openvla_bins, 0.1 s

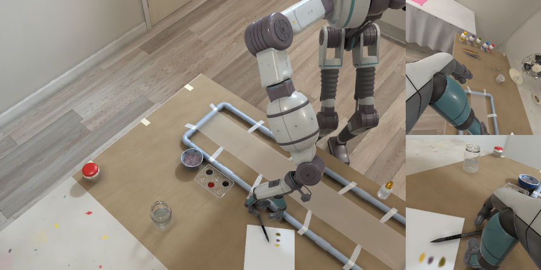R 213 286 1349, -7 85 53, -96 -21 21, 16, tips 24 33 134, 26 84 135, 8 55 93. L 713 -80 1117, -64 76 9, -75 -65 12, 119, tips 21 13 152, 30 -130 154, 6 -130 154. Camera 1282, -4 -60 -80

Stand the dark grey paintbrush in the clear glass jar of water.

128 130 128 128 129 129 35 128 128 128 128 128 128 128 128 128 128 128 128 128 128 128 255 128 128 128 128 128 128 128 128 128
